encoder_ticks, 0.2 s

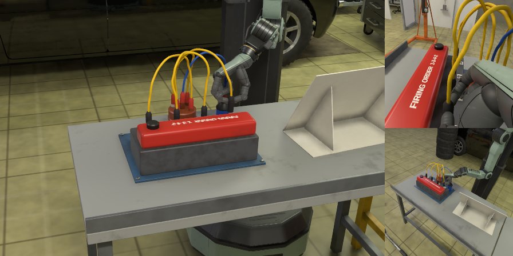R joints 23 -11 122 -28 -75 79, 463 -250 156, 46 -4 -88, -8 -100 0, 5, tips 22 38 129, 24 70 130, 8 54 75, -13 52 68. Torso joints 736. Base. Camera 1908 -668 843, -87 18 -46, 19 98 2
2315,1927,3431,1730,1194,2950,5,22,38,129,24,70,130,8,54,75,-13,52,68,736,0,0,2048

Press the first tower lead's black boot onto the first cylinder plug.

2320,1925,3423,1735,1202,2943,0,24,51,122,27,58,124,8,54,75,-13,52,68,736,0,0,2048
